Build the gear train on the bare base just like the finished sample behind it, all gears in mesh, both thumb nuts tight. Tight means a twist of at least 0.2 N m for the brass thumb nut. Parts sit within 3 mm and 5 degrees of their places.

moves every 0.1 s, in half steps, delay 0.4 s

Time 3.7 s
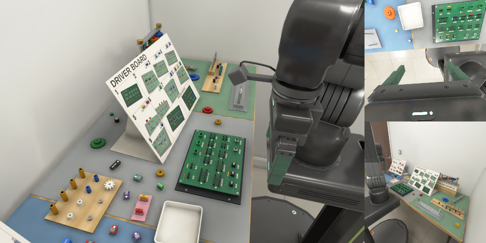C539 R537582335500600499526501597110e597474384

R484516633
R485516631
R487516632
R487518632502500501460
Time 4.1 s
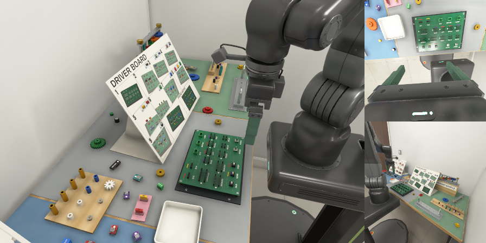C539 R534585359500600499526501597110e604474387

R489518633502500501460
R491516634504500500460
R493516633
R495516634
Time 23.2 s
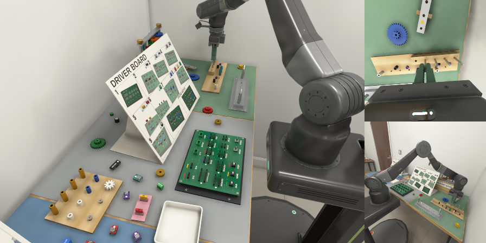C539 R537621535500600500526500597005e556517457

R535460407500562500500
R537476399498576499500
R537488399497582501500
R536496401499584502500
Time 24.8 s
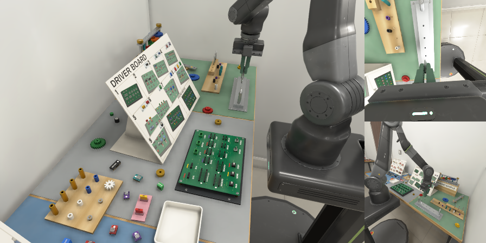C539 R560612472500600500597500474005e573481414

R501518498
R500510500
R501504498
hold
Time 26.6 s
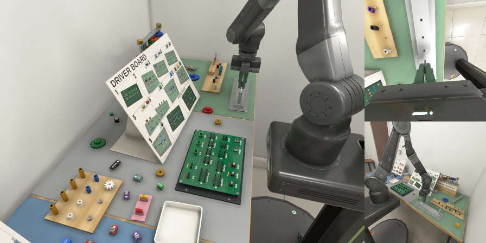C539 R560628472500600500597500474005e566488427

hold
hold
hold
hold
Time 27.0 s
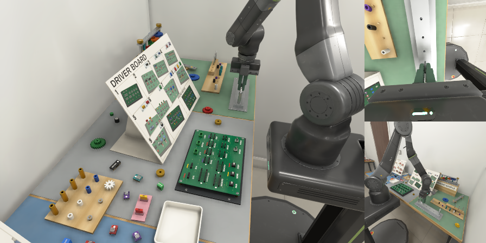C539 R560630472500600500597500474005e565489429

R499500497500500500513
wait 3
R501500498
hold
R501492498
R501474498
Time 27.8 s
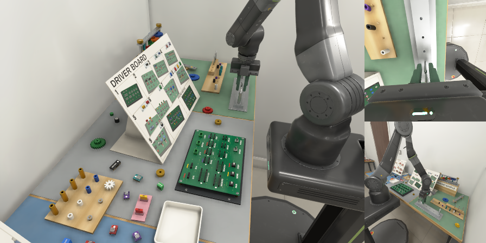C539 R559630472500600500597500474018e565490429

R498454504
R494438515500498500500
R489434537500488500500
R481442565500470500500
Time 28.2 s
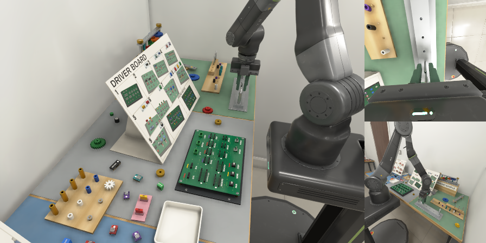C539 R560628472500600500597500474018e566488427

R474456589500452500500
R468474608500434500500
R464486620500420500500
R464496620500414500500
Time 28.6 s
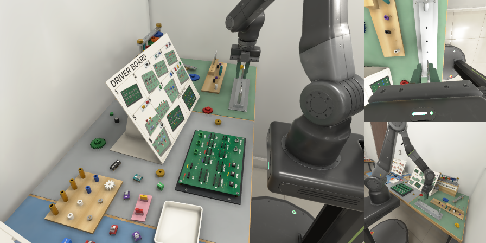C539 R557615480500600500599500485018e570485422

R467498619500412500500
R465500618502410501500
R467500614502414501500
R470504605502426501500
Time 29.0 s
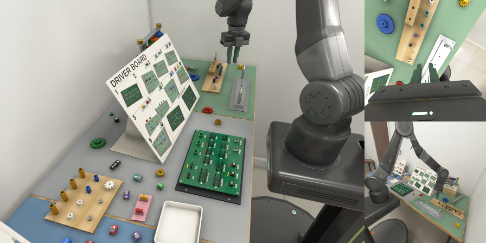C539 R551611502500600500595500532018e567490431

R475508591502442501500
R479514573502456501500
R485518553502470501500
R491522529502482501500
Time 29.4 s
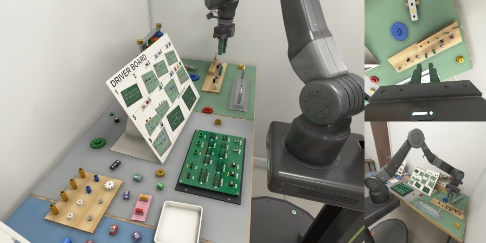C539 R543612530500600499552501586018e561508451

R497520514502488501500
R500514504
R501508498501498498500
hold
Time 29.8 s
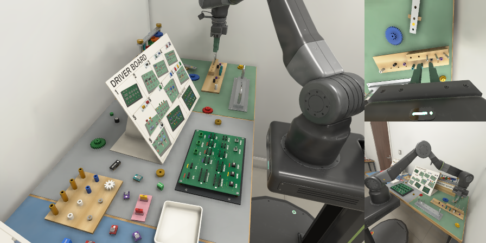C539 R539615542500600499530501595018e558517459

hold
hold
hold
R501498498
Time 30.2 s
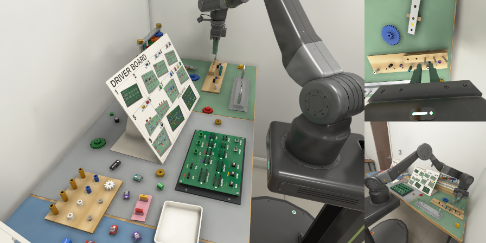C539 R539618543500600500526500597018e557520461

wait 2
R501510498
R501524498
R502534496
R502534496
R501528498
R501520498
R501512498
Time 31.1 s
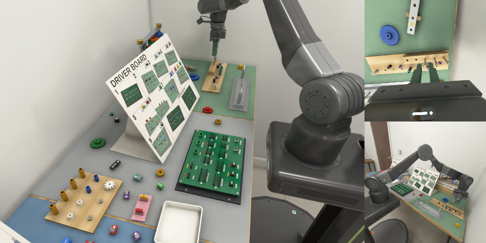C539 R539621543500600500526500597018e557522462

R501506498
hold
hold
hold
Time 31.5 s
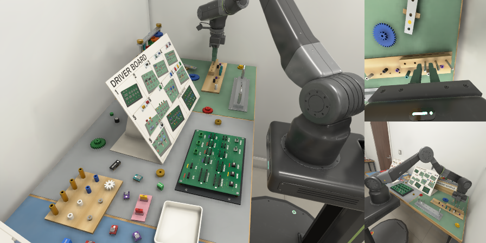C539 R539628543501600500526500597018e556525463

hold
hold
R501498498501500503482
hold
R502498496500500500500
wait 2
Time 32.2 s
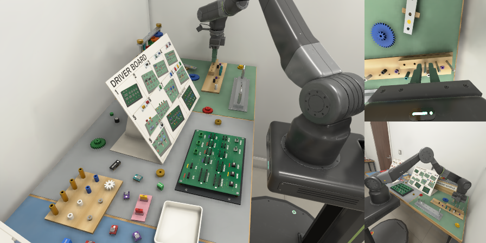C539 R539629543500600500526500597018e556525464

hold
R501488498
R501472498
R502446496
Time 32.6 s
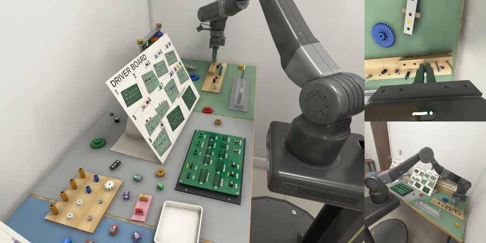C539 R539629543500600500526500597005e556525464

R503422495
R507412483
R513416468500504500500
R521428445500520500500
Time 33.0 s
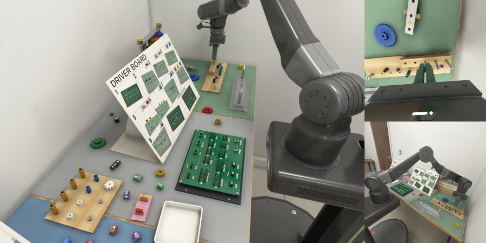C539 R539625543500600500526500597005e556524463

R529442422500542500500
R535460407500562500500
R536476401498576499500
R537488399498584499500
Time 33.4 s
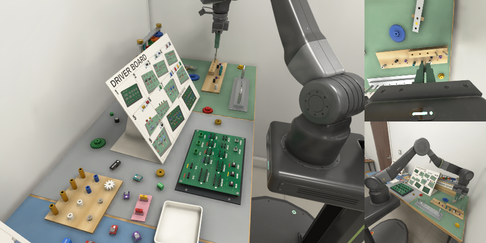C539 R541606536500600500532500595005e560510453

R536496401500586500500
R535498403500586500500
R537500404497584501500
R537506404497580501500
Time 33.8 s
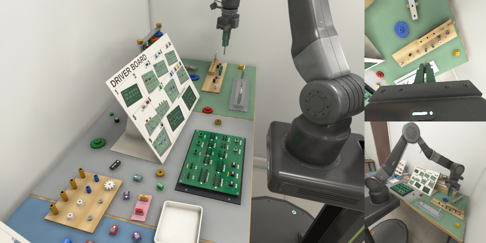C539 R549600516500600500576500565005e566495438

R536516406500574500500
R530530416500560500500
R523546433500542500500
R515558456498524499500
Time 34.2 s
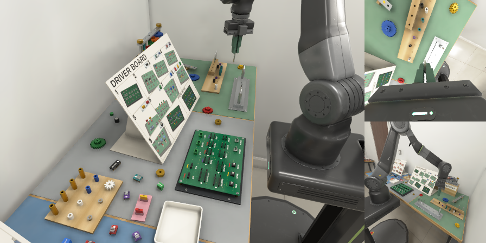C539 R556601496500600500600500508005e572485424

R509562475
R504558489
R500548496
R499536497
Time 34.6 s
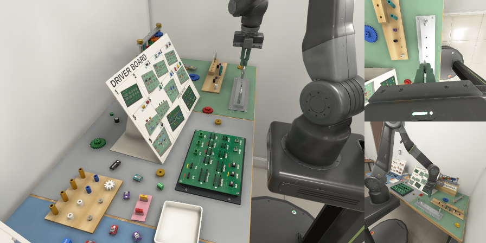C539 R561609482500600500597500476005e574483419

R501526498502500501500
R501516498
R501510498
hold
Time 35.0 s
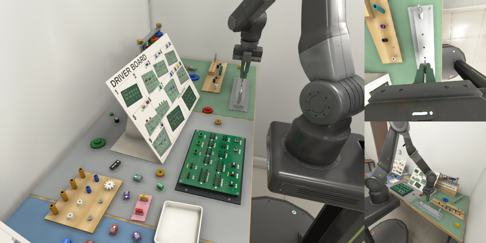C539 R562621480500600500597500474005e571486426

R499502497
hold
hold
hold
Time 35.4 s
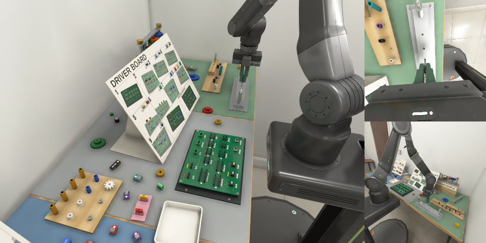C539 R562624480500600500597500474005e569489429

hold
R500500500
R500504500
R501508498
R501510498
R499510497
R499510497
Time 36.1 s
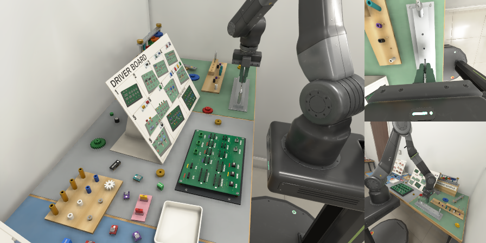C539 R562625480500600500597500474005e569489429

R501512498
R501510498
R501510498
R501508498
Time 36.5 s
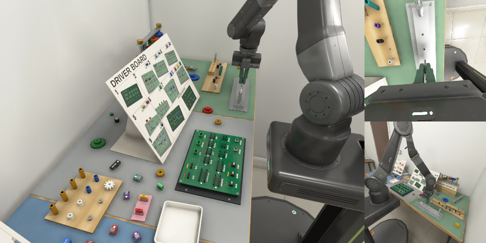C539 R562627480500600500597500474005e568490431

R501506498
hold
hold
hold
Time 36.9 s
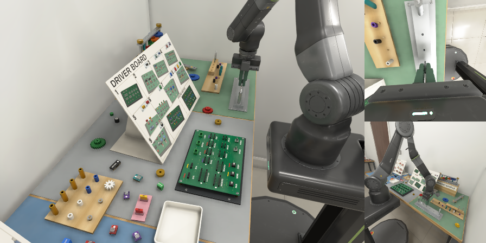C539 R562630480500600500597500474005e567491433

hold
R501498498
hold
hold
hold
R501500498500500500513
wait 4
R499498497
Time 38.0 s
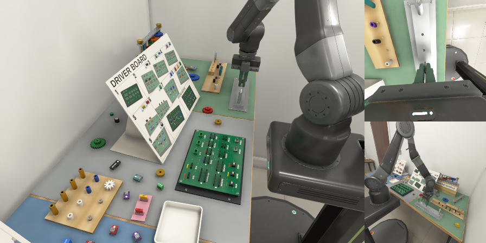C539 R562630480499600500597500474005e567492433

R499492497
R501476498
R499458502
R495440513500498500500
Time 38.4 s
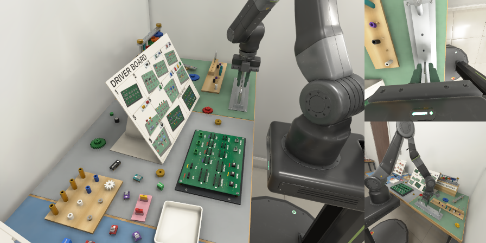C539 R562630480500600500597500474018e567492433

R489434533500490500500
R483440561500472500500
R475454587501454498500
R468472608501434498500
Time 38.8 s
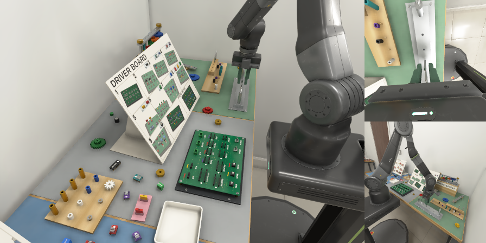C539 R562625480500600500597500474018e569489430

R464486617500422500500
R464496620500414500500
R465498618502410501500
R465498615502410501500
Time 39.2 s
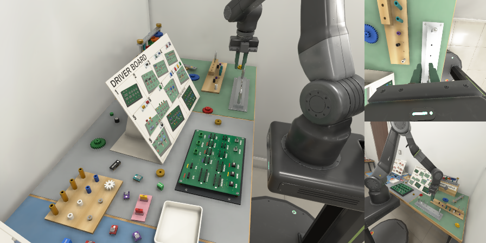C539 R557612496500600500600500500018e569490432

R466500612502416501500
R470504605500426500500
R474508593502438501500
R478514574502454501500
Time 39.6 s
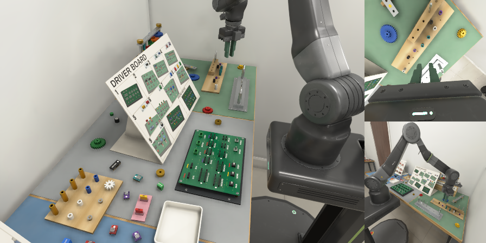C539 R549611522500600500580500560018e564503448

R482518554502470501500
R490520531502482501500
R497520514502488501500
R500514504502492501500
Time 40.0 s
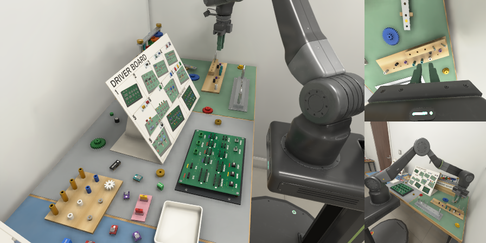C539 R543612542500600499543501590018e560516459

R500508500
R501502498
hold
hold
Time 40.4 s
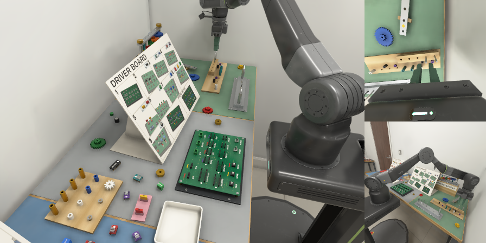C539 R541617550500600499527501596018e558526465

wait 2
R501510498
R501524498
R501534498
R502534496
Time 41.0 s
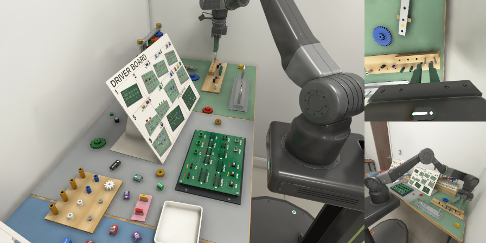C539 R541618551500600500526500597018e558526465

R502528496
R501522498
R501514498
R501506498
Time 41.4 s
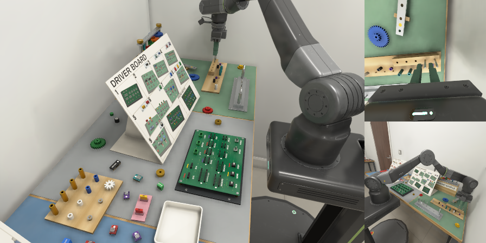C539 R541624551500600500526500597018e558528467

hold
hold
hold
hold
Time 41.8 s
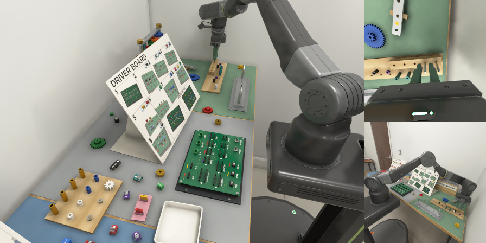C539 R541629551500600500526500597018e557531468

hold
R502498496500500500482
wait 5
R501488498
R501468498
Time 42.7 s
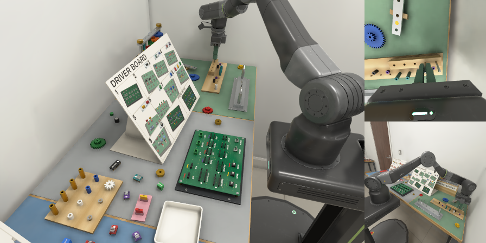C539 R541629550500600500526500597005e557531468

R500440496
R503414490
R508406477500504500500
R517414457500512500500
R527430433500530500500
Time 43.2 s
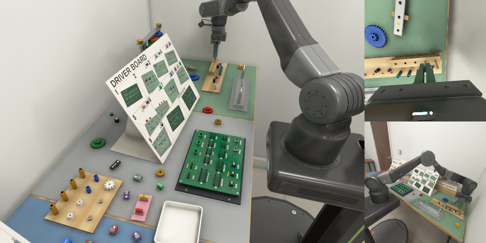C539 R541624551500600500526500597005e557530467

R535448410500556500500
R540466397498576499500
R540482394498588499500
R539492396498592499500
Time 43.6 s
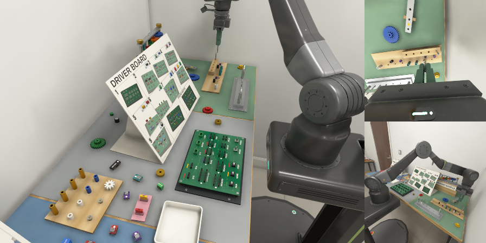C539 R544605542499600500537500593005e562513456

R539498399500592500500
R539502399500590500500
R540508397499588502500
R538520402497580501500
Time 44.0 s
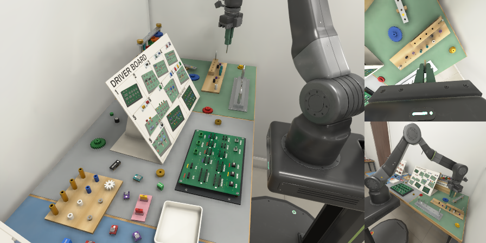C539 R552600520500600500584500554005e568496440

R533536415498564499500
R523552437498540499500
R515564460500518500500
R507566479
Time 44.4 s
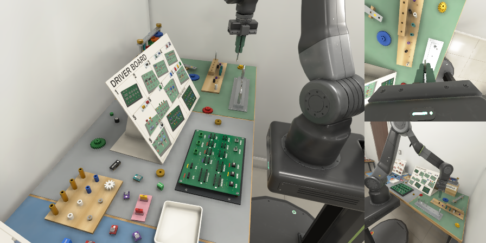C539 R560602501499600501600501499005e572488429

R502558492
R499544497
R501532498
R501520498
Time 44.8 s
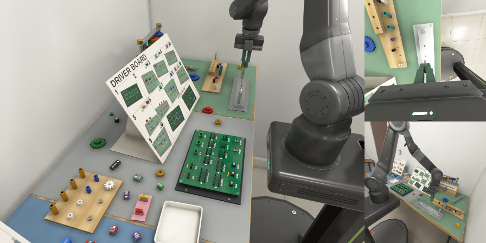C539 R564614490500600500597500474005e573486427

R501512498
hold
R499500497
hold
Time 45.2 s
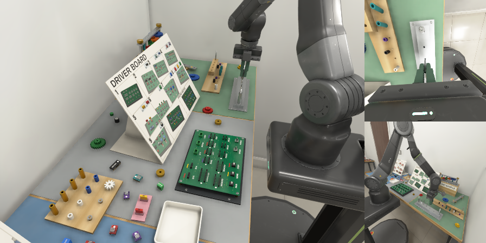C539 R564623489500600500597500474005e571490433

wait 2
R501500498
R501502498
R501504498
R501508498
R501510498
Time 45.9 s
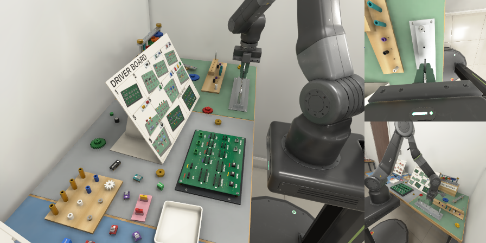C539 R564624489500600500597500474005e570491434

R501510498
R499510497
R501514498
R501510498
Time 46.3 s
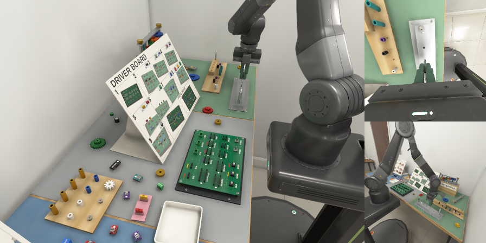C539 R564626489500600500597500474005e570492435

R501508498
R501510498
R501508498
hold
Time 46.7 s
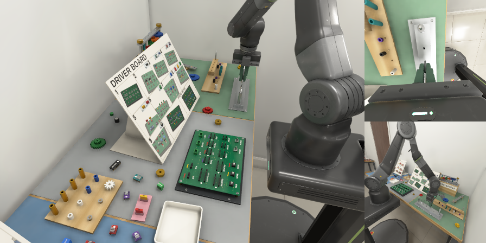C539 R564628489500600500597500474005e569493437

R501498498
hold
hold
hold
hold
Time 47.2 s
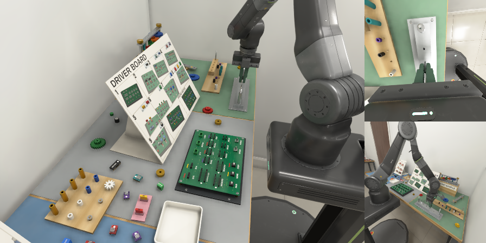C539 R564630489500600500597500474005e569494438

hold
R501500498500500500513
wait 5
R499490497
R499474497
R498456504
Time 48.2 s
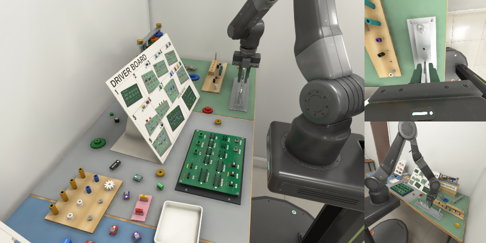C539 R564630489500600500597500474018e569494438

R496440516
R490436535
R480444562503500499500
R473458588
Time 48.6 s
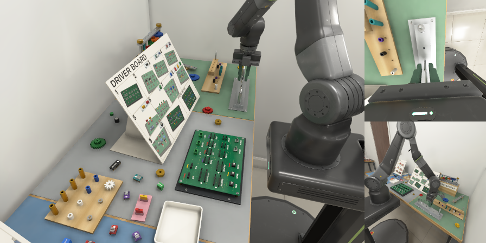C539 R564626489500600500597500474018e569493436

R468474605503500499500
R465484615504498500500
R463494619505498498500
R462498620505500498500
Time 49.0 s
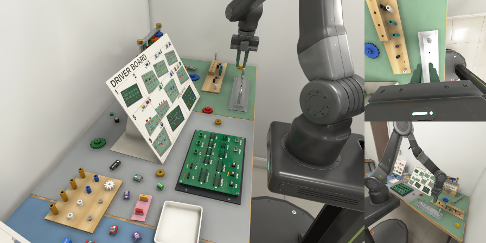C539 R560613502500600501597500474018e570492435

R462500620507500499500
R465500613
R469504602504500500500
R475510587504500500500
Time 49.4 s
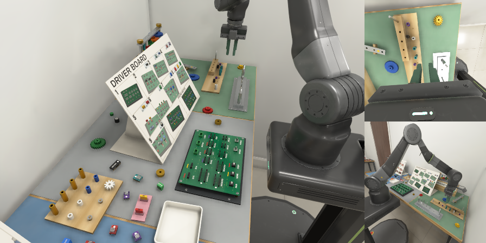C539 R553611525501600503597500475018e567500445

R480514566
R486518547
R492520527503500499500
R498520512
